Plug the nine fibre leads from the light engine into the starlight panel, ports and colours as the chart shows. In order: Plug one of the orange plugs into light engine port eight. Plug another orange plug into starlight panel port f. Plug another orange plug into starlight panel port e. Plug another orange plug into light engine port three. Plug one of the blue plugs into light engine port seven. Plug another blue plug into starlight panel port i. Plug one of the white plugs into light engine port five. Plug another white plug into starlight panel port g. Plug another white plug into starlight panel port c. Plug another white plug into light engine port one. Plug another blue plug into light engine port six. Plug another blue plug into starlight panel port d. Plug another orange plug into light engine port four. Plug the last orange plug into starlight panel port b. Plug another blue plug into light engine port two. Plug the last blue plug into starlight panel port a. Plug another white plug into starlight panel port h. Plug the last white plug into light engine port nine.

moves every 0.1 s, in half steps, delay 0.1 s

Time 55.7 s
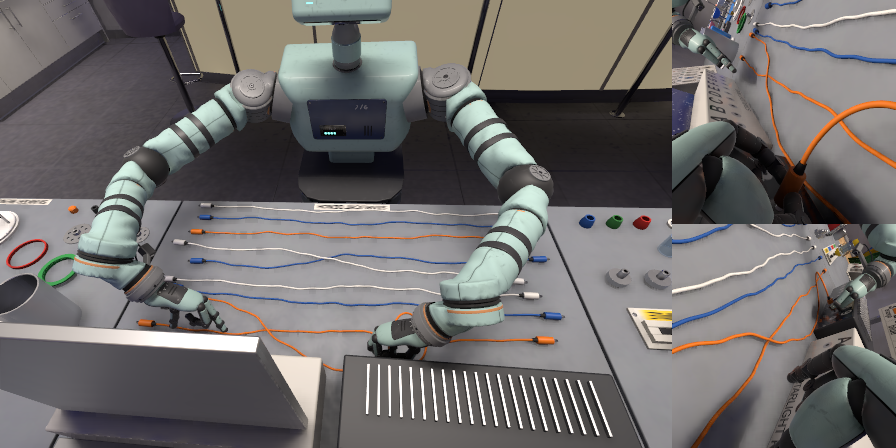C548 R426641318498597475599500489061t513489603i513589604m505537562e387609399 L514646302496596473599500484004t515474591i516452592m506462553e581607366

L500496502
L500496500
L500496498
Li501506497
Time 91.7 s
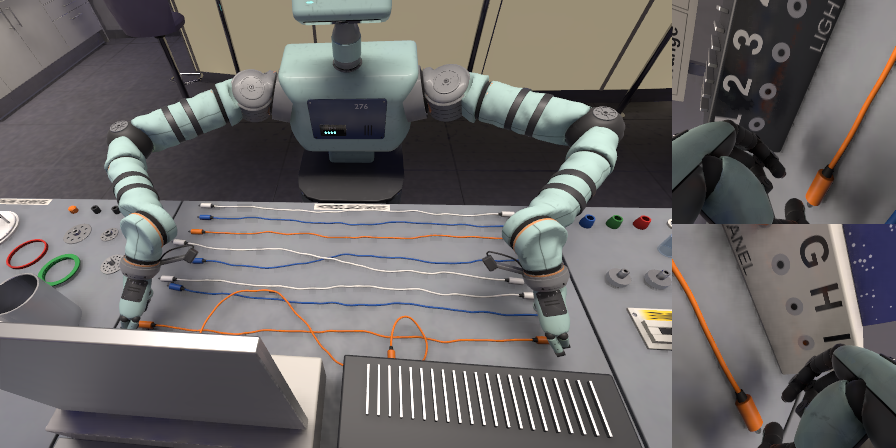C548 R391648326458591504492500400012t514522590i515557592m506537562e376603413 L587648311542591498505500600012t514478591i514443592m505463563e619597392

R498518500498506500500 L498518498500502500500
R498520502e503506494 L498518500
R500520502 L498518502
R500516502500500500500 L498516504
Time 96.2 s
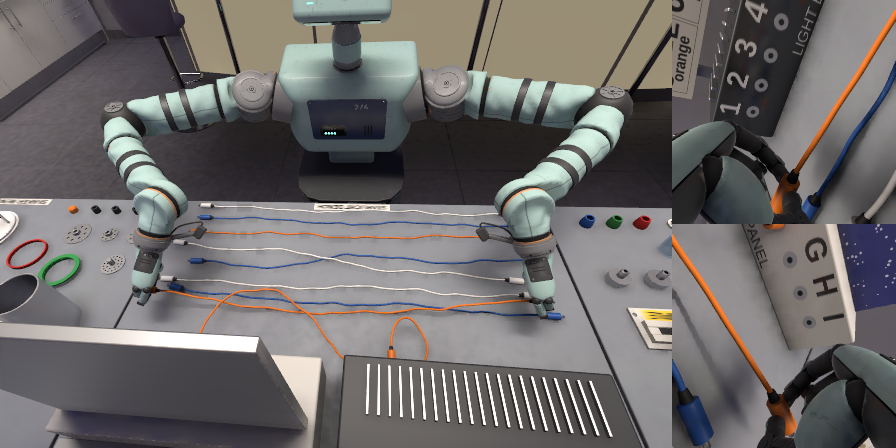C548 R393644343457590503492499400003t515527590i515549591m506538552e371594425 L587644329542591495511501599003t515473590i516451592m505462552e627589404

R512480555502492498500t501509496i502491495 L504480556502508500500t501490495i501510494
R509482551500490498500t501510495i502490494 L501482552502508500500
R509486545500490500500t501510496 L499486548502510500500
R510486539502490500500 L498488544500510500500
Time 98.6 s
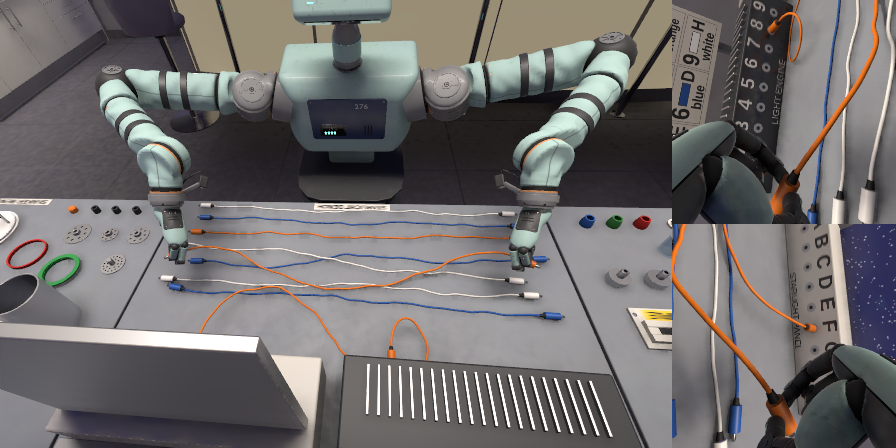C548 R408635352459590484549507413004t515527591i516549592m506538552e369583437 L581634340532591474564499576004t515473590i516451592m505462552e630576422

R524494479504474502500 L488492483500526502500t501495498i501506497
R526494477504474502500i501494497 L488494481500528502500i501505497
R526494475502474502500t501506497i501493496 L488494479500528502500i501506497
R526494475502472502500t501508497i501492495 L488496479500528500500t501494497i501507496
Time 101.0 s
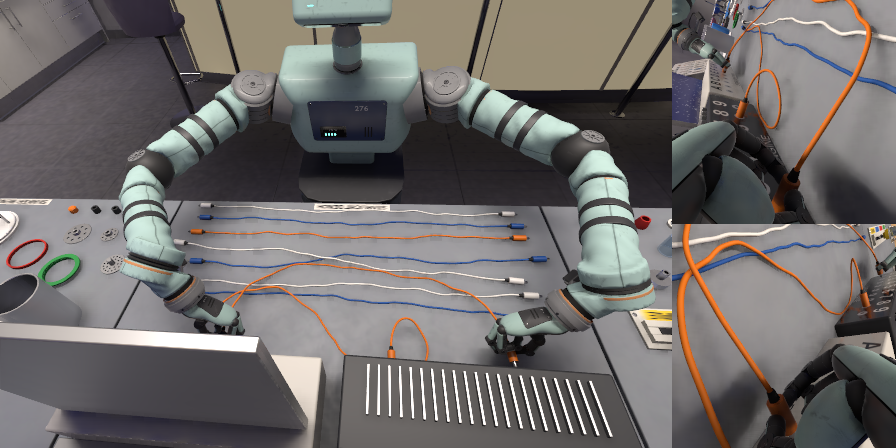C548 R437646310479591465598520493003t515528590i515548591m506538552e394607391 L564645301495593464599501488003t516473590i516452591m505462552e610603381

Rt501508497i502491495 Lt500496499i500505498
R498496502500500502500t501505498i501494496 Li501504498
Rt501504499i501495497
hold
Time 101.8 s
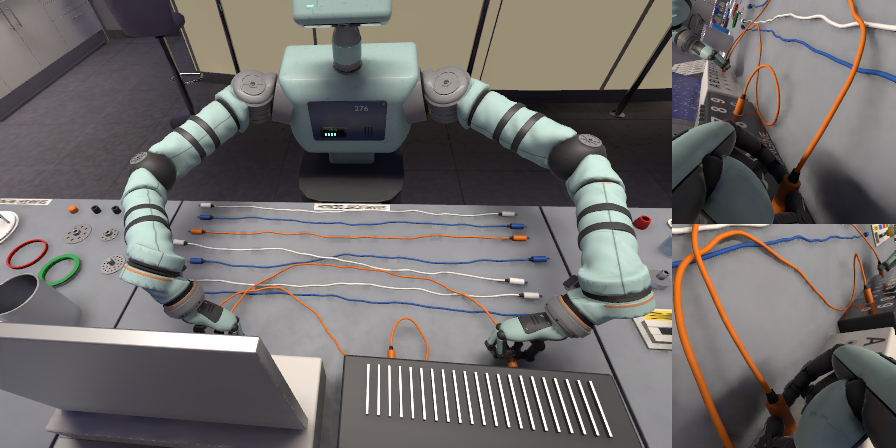C548 R437646310478591465598521493004t515527591i516549591m506538552e395607391 L564646301495593464599501487003t516473591i515452592m505462552e609603381

L500494498502504500500t500492497
L500496498
L500498498
hold
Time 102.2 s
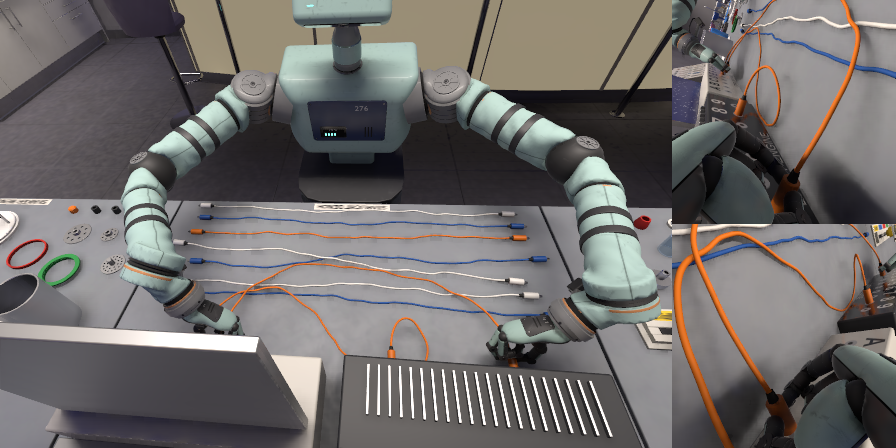C548 R437646310478591465598521493004t515527591i516549591m506538552e395607391 L564646300494593465599501485003t516473591i515452592m505462552e607603379

L500496500
L500496498
L500496498
L500496498i502508496
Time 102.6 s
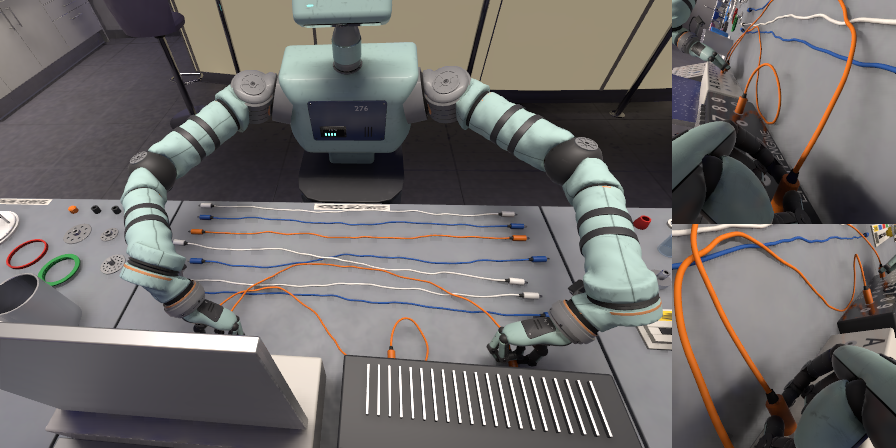C548 R437646310478591465598521493004t515527591i516549591m506538552e395607391 L564646299494593465599501485003t515472591i515452592m505462552e607603379

L500496496t501491496i502510495
L500496496t501489495i502511494
Lt501488494i502512492
L500496496t501486493i502514491
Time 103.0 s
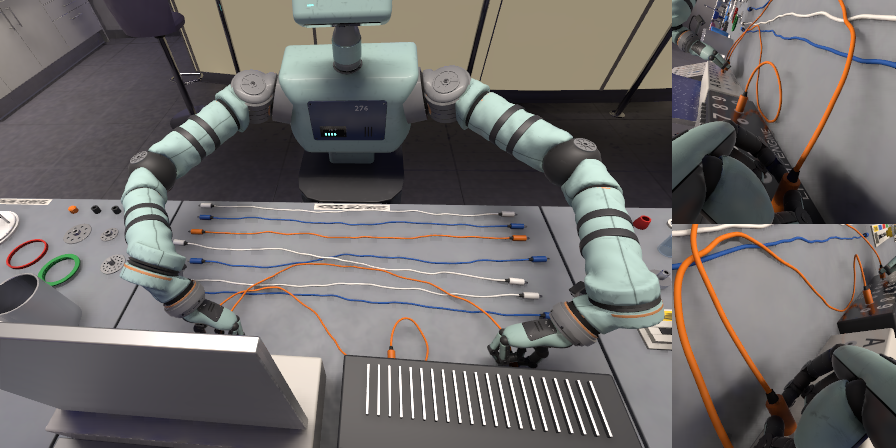C548 R437646310478591465598521493004t515527591i516549591m506538552e395607391 L564646298494593465599501485002t516472590i516452592m505462552e606603378

Lt501485492i503515490
L500496496
L499496494
L499496494
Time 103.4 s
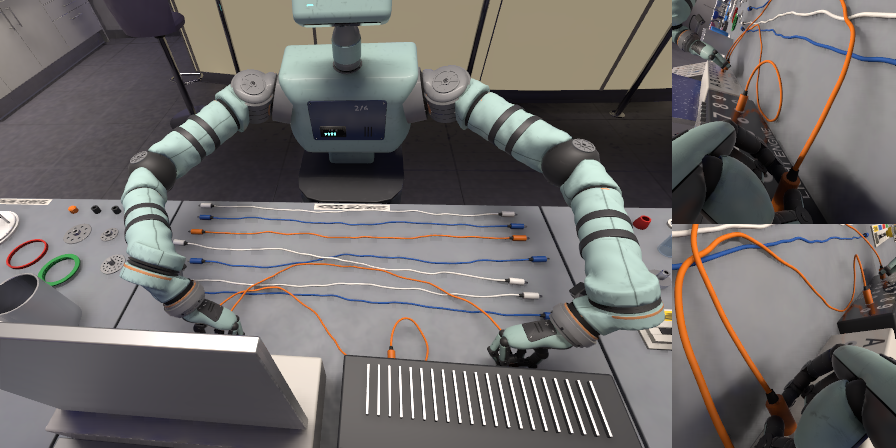C548 R437646310478591465598521493004t515527591i516549591m506538552e395607391 L564646298494593465599501485002t517472590i516452592m505462552e605604377

R500498500 L499498494
L499498492
hold
L501496494
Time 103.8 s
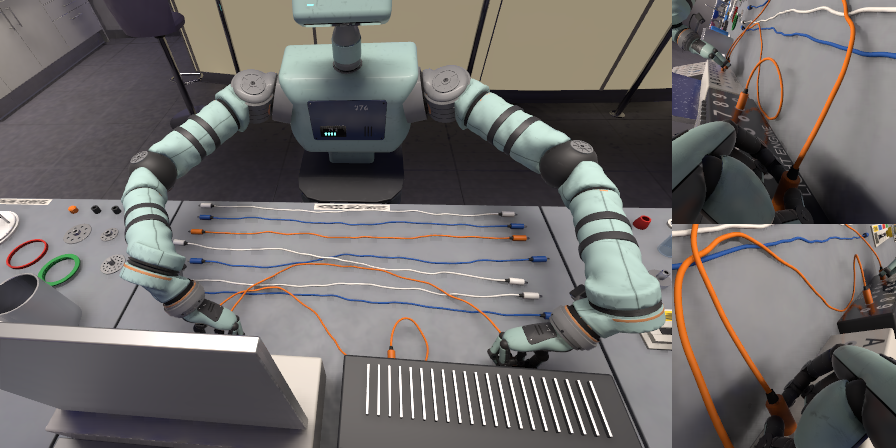C548 R437646310478591465598521493004t515527591i516549591m506538552e395607390 L564646297494593465599501485002t517472590i515452592m505462552e604604377

L501496494
hold
L500496496500500500500
Lt499486493
hold
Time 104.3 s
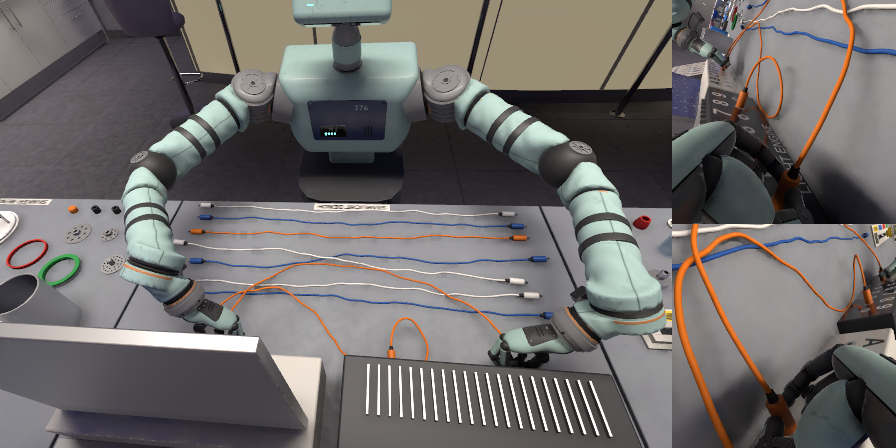C548 R437646310478591465598521493004t515527591i516549591m506538552e395607390 L564646296494593465599500485002t517471590i516452592m505462552e603604376

hold
L500496500
L500496504
L501496506
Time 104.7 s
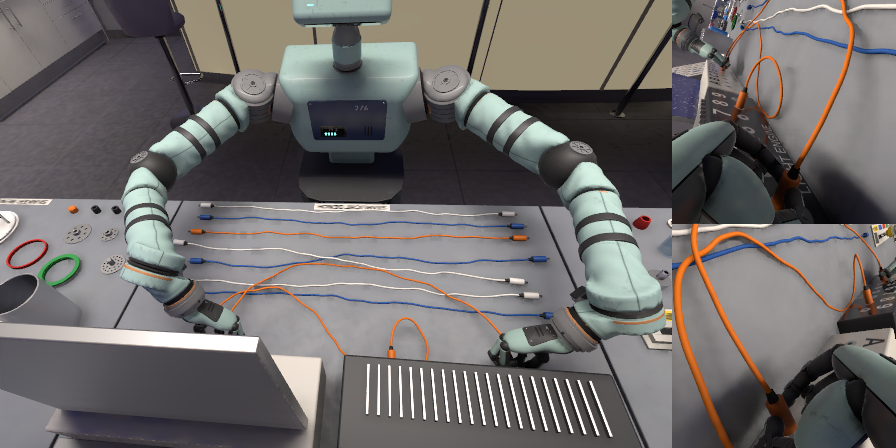C548 R437646310478591465598521493004t515527591i516549591m506538552e395607390 L564646296494593465599500485002t517471590i515452592m505462552e604604377

L501496508
hold
L501496508t499491496i503512493
Lt499492497i502511494
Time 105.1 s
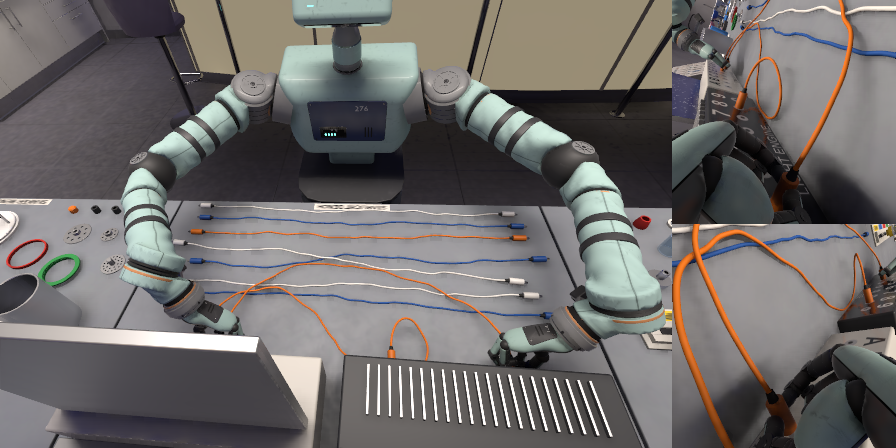C548 R437646310478591465598521493004t515527591i516549591m506538552e395607391 L564646297494593465599501485002t515471590i515452592m505462552e605604377

L499494506t500491496i503512492
Lt500489495i503513491
Lt501487493i502514490
Lt501488494i503513491
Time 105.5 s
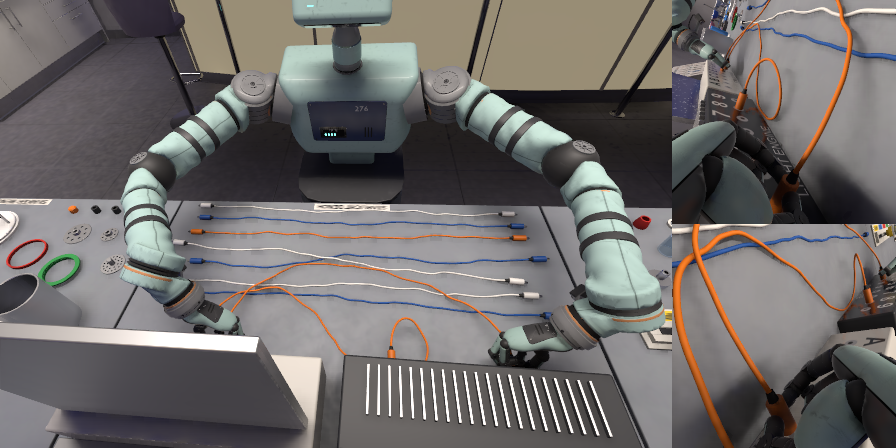C548 R437646310478591465598521493004t515527591i516549591m506538552e395607391 L564646297494593465599501485002t514472591i515452592m505462552e605604377

Lt501487493i503514490
Lt501486492i503515489
hold
Rt500506497i501494497
Rt500507497i501493497
R500496502
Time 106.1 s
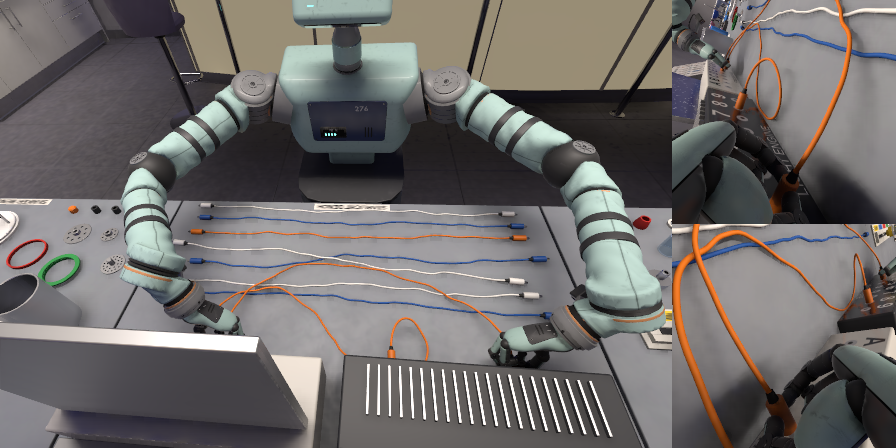C548 R437646310478591465598521493004t515527591i516548591m506538552e395607391 L564646297494593465599501485002t514472590i516452592m505462552e605604378

R500494500
R498494498i501493496
R498494498
R500496500
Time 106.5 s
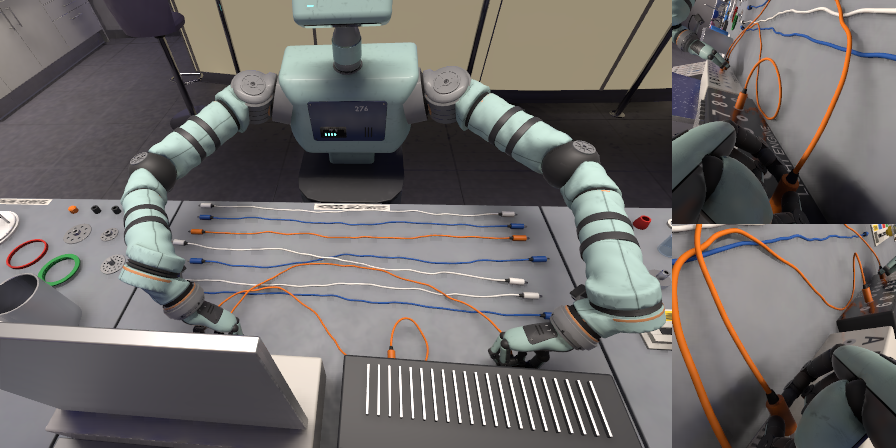C548 R437646309478591466598521493004t515527591i516548592m506538552e395607390 L564646297494593465599501485002t514472590i516452592m505462552e605604378

R500496500
R500496500
R500496500
R498496500
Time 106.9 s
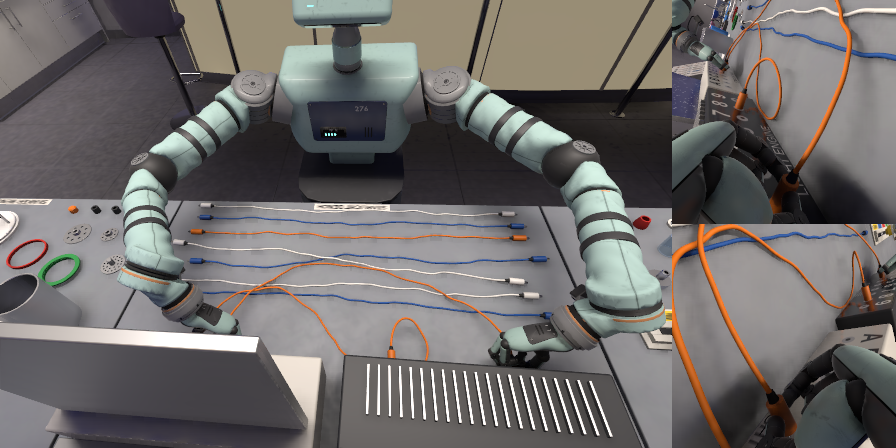C548 R437646308478591465598521493004t515527591i516548592m506538552e396607390 L564646297494593465599501485002t514472590i516452592m505462552e605604378

R498496500
R498496500
R500496498t500508497
R500496498t501510496i502491495
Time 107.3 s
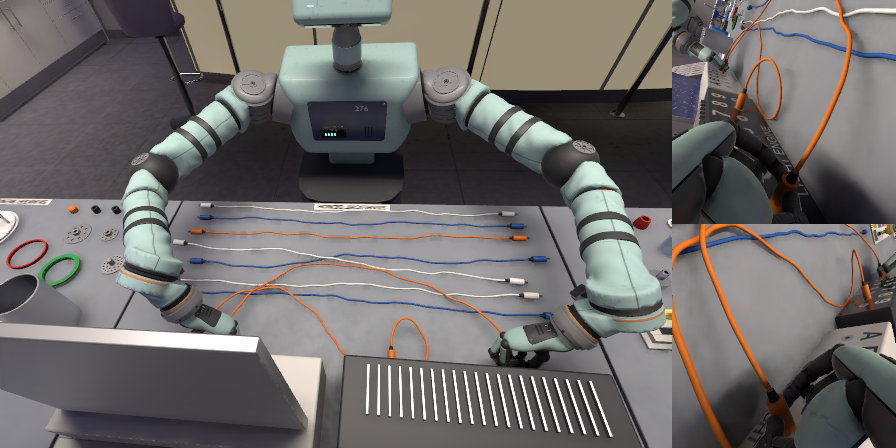C548 R437646307478591465598521493004t516527591i516548591m506538552e397607389 L564646297494593465599501485002t514472590i516452592m505462552e605604377

R498498498t501511495i502490494
R498498496t500513494i502489493
Rt500514493i501487492
R498496498t500515492i502486491 Lt502486493
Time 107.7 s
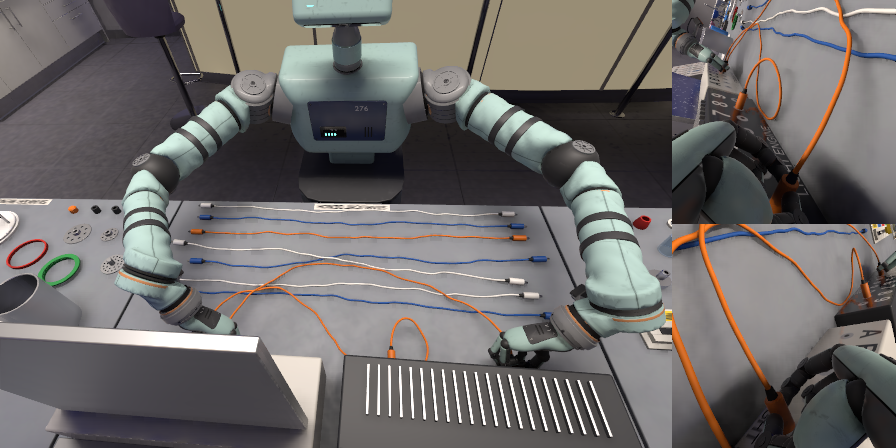C548 R437646307478591465598521493003t517528590i516548591m506538552e397607389 L564646297494593465599501485002t514472590i516452592m505462552e605604377

R498496496i503486491
R497496494
R495498494
R495496494
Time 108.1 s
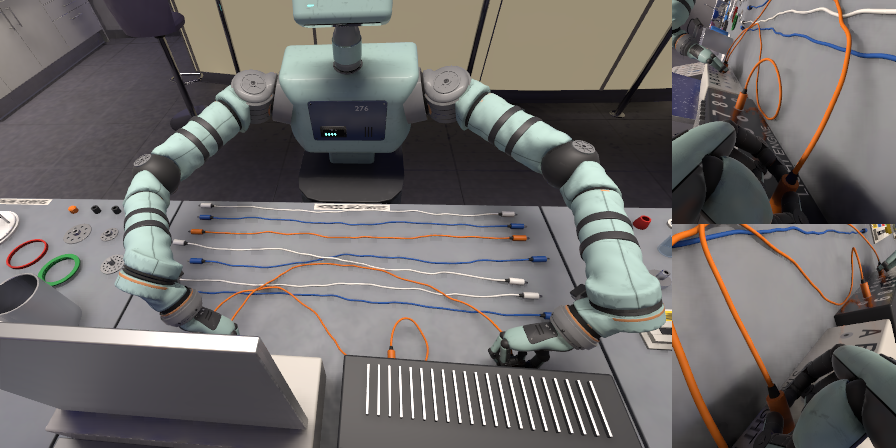C548 R437646306478591465598521494002t518528590i516548591m506538552e398607388 L564646297494593465599501485002t514472590i516452592m505462552e605604377

R495496492
R497496492
Rt497514494
hold
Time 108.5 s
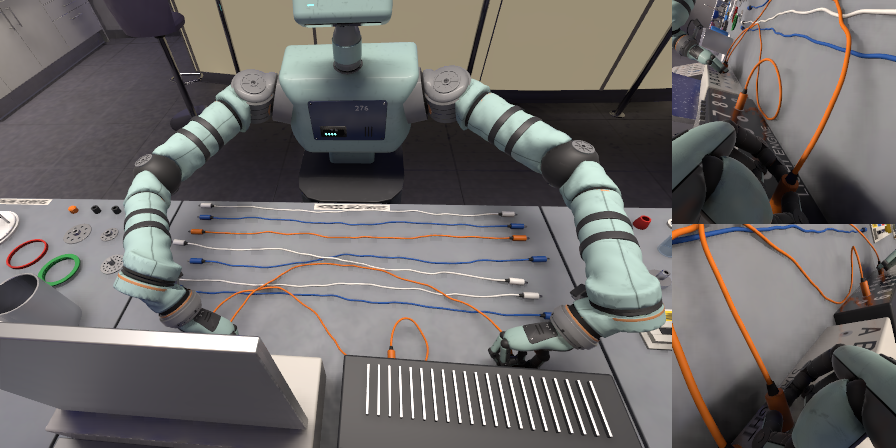C548 R437646306478591465598521494002t519528589i516548591m506538552e399607388 L564646297494593465599501485002t514472590i516452592m505462552e604604377

hold
R496496498
R496496500
R496496502
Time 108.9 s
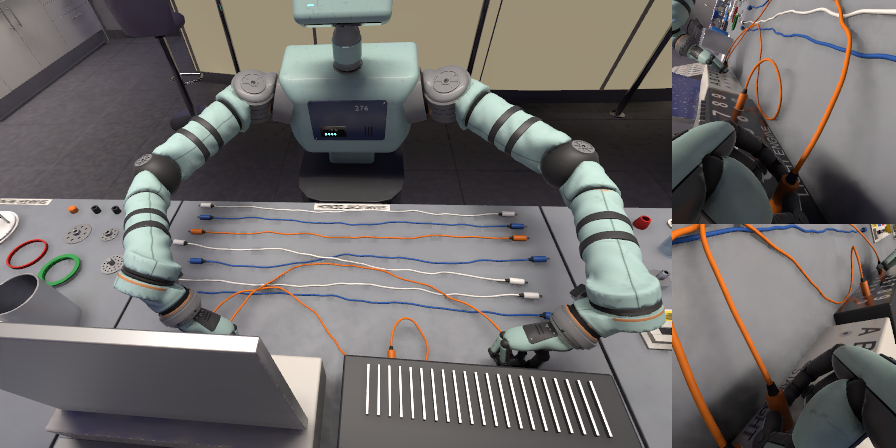C548 R437646306478591465598521493002t518528590i516548591m506538552e398607388 L564646297494593465599501485002t514472590i516452592m505462552e605604377

R494496505
hold
hold
R498496502
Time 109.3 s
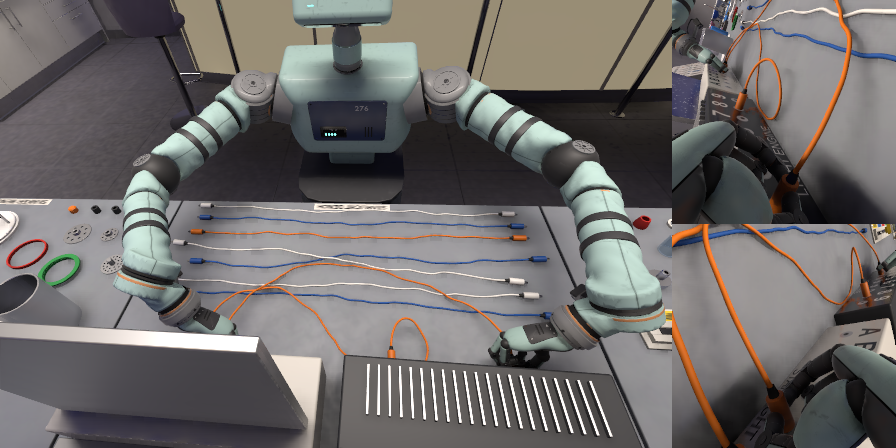C548 R436646306478591465598521494002t517528590i516549592m506538552e398607388 L564646297494593465599501485002t514472590i516452592m505462552e605604377

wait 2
Rt498515493i503484489
R496498502496500500500t498515492
R496498502492500501500i503484488
R498498502490502501500t499515492
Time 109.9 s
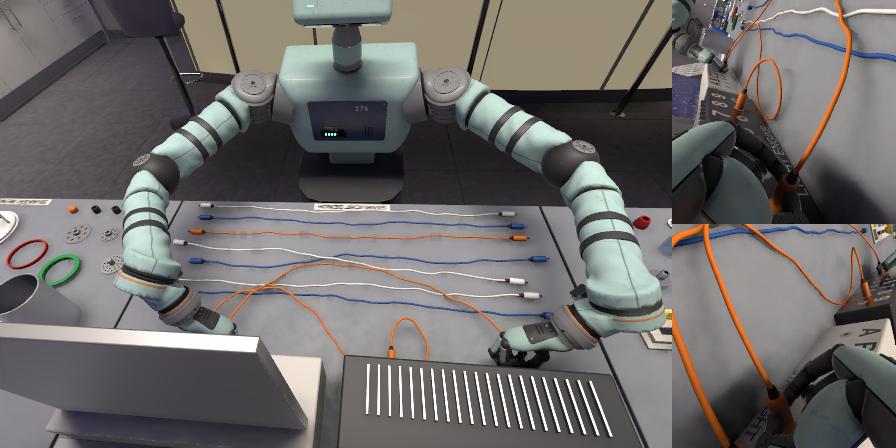C548 R436646306478590463598521493002t516528590i516548592m506538552e396607389 L564646297494593465599501485002t514472590i516452592m505462552e605604377

R498496502492500501500
R498496500
hold
R500496498
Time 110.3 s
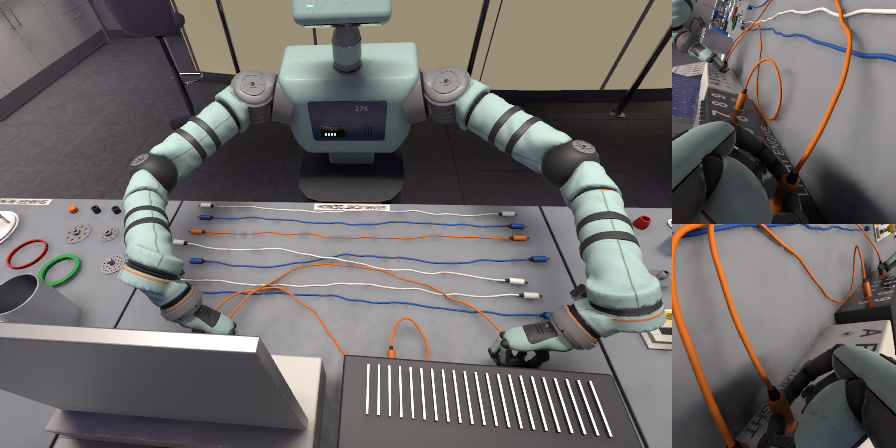C548 R436646306478589460597521492002t515528590i516549592m506538552e395608390 L564646297494593465599501485002t514472590i516452592m505462552e605604377

R500498496
Lt503486493
R500496496
R499496494
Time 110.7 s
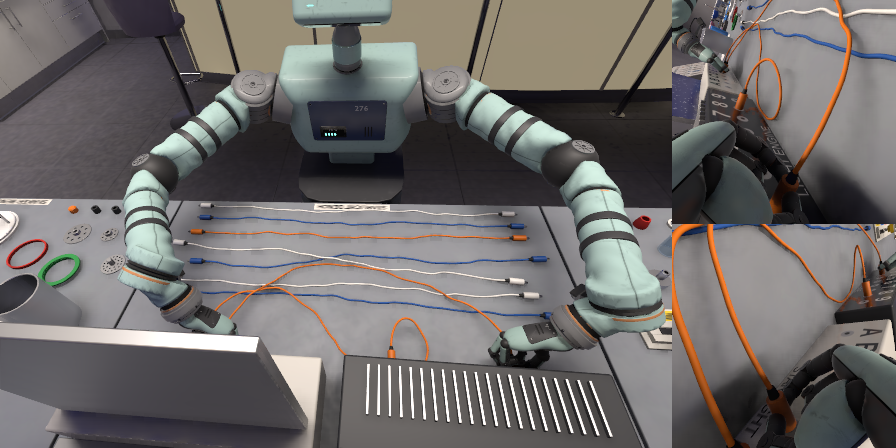C548 R436646306478589460597521492002t515528590i516548591m506538552e396608390 L564646297494593465599501485002t514472590i516452592m505462552e605604377

hold
R500496496
hold
R500496498
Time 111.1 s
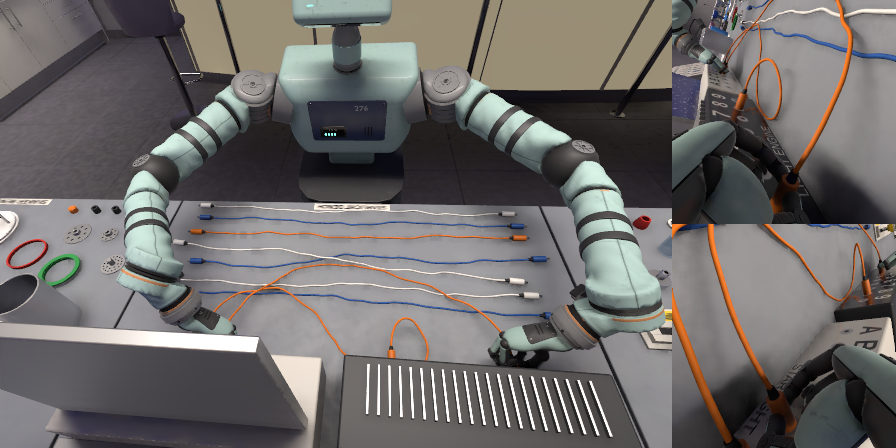C548 R436646305478589460597521492002t516528590i516548591m506538552e396608390 L564646297494593465599501485002t515472590i516452592m505462552e605604377

R500496496
hold
R500496496
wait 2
R500496500
R500496504
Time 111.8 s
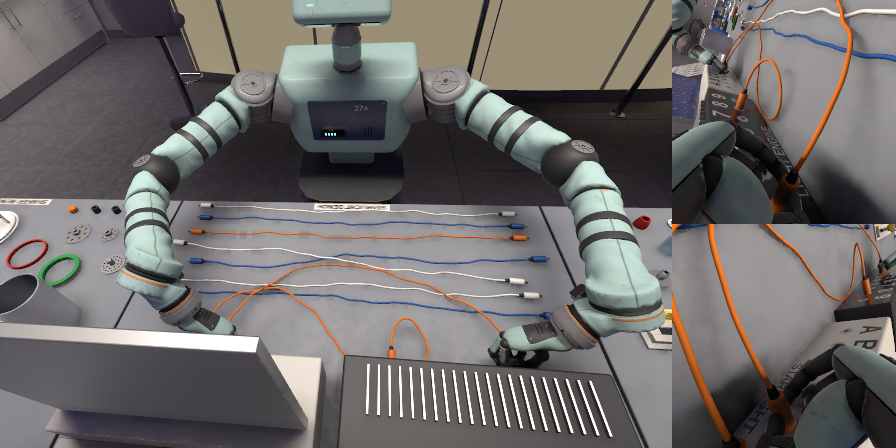C548 R436646305478589460597521492002t516528590i516548591m506538552e396608389 L564646297494593465599501485002t515472590i516452592m505462552e605604377

R501496506
R501496508
R501496508
Lt502487494i502513491
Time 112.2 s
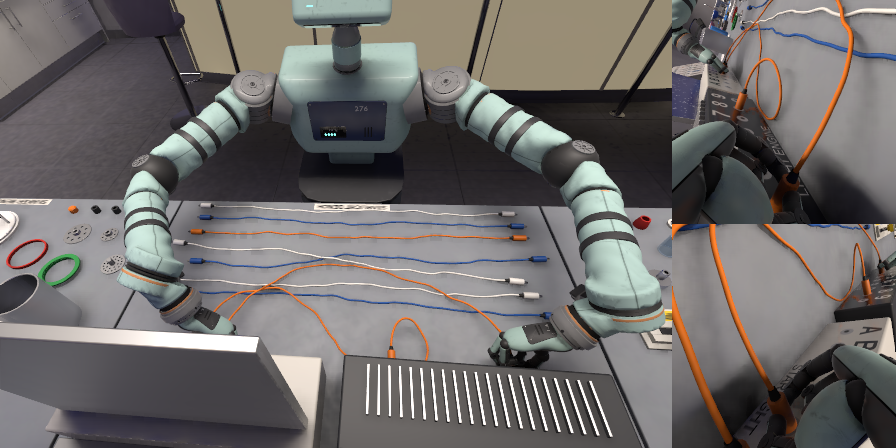C548 R436646305478589460597521492002t514528590i516548591m506538552e396608390 L564646297494593465599501485002t515472590i516452592m505462552e605604378

Rt501514493 Lt502492497i501509494
Lt502494498i501508495
hold
hold
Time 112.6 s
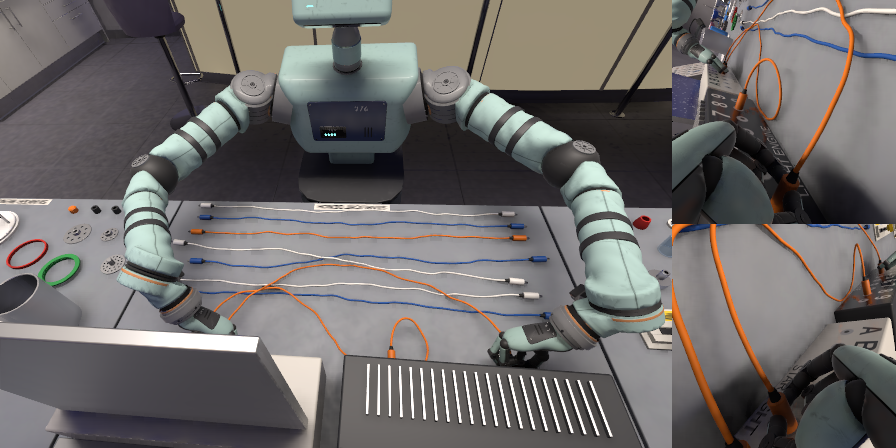C548 R436646305478589460597521492002t514528590i516548591m506538552e396608390 L564646297494593465599500485003t516473591i516452592m505462552e605604378

Lt501491496i502510493
Lt501489495i502511492
Lt501488495i502512492
Lt502486494i502514491
R501494508t501511495i502487491 Lt501489495i500512492
R503490508t500504499i500495498 L499490506t500496499i500504498
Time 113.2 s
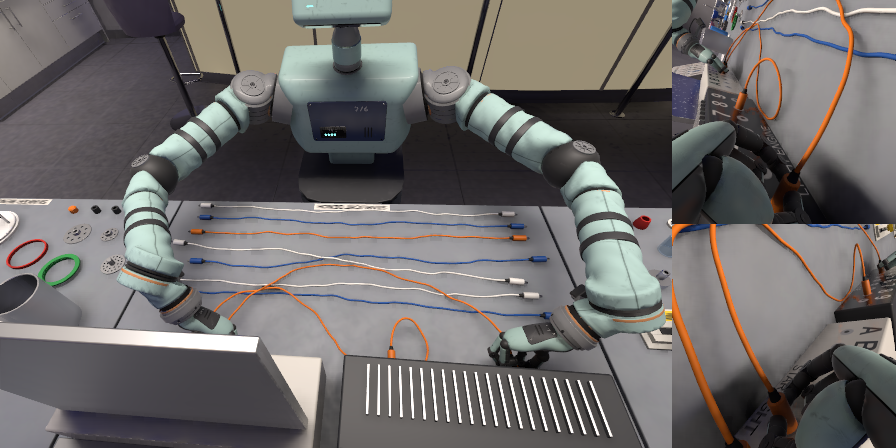C548 R436646306478589460597521492002t514528590i516548591m506538552e395608390 L564646297494593465599501485002t515472591i517452592m505462552e605604378

R505482508500502500500t500499500i500501500e504488498 L501482510500498500500t500501500i500499500
R508466515498506498500t500499500 L500466516500494500500t500501500
R510456521498510498500t500499499i500502499 L502456522498492500500t500502499i500498499
R504470522498512500500t500495500i500506500m500499502 L502468522498490498500t500505500i500494500m500501502
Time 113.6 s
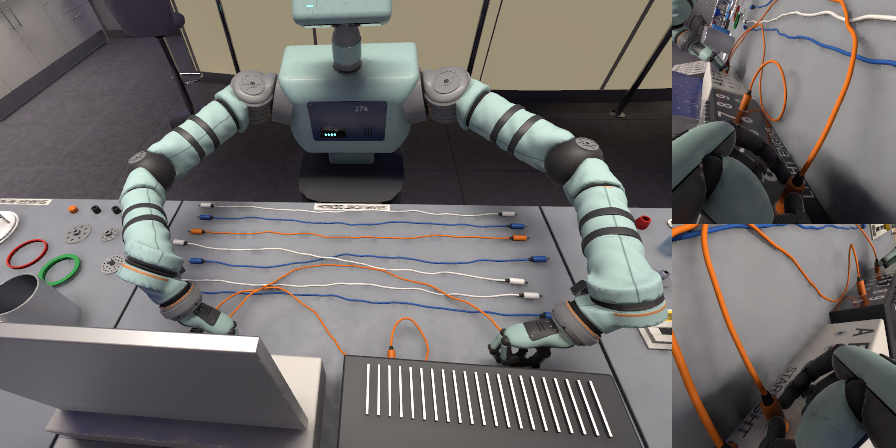C548 R437641307477589460597520489004t514527590i516549591m506538552e394604391 L564641299495593465599500488004t515473591i517452592m505462552e608600380

R498486516498514498500i499507500m500499505 L504484516500486500500t499505500i498493500m500501506e513484513
R495494515500516498500m500500506 L505492512500484500500t499503500i498494500m500502506
R492492519498520498500m500500506 L507492511500482500500m500501506
R490492521498522498500m500500505 L511492513500480500500m500500505
